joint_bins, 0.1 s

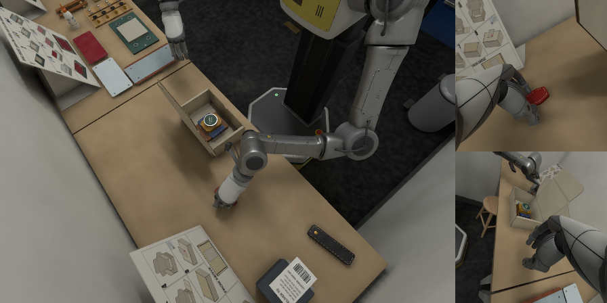R joints 21 78 -32 138 74 -53 1, 472 -270 943, 0 0 -100, 53 85 0, 31, tips 15 27 134, 25 74 136, 7 74 135, -11 74 131. L joints 27 32 -34 96 12 -74 59, 691 256 803, 4 -8 -100, -96 -26 -2, 17, tips 16 -27 122, 17 -73 124, 7 -47 80, -11 -44 72. Torso joints 739. Base. Camera 774 445 1654, -21 -34 -91, -78 62 -5

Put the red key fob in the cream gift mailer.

128 128 128 128 128 128 128 76 128 128 128 128 128 128 128 128 128 128 128 128 129 128 129 130 129 126 128 35 129 123 127 129 132 126 128 128 126 128 128 126 128 128 128 128
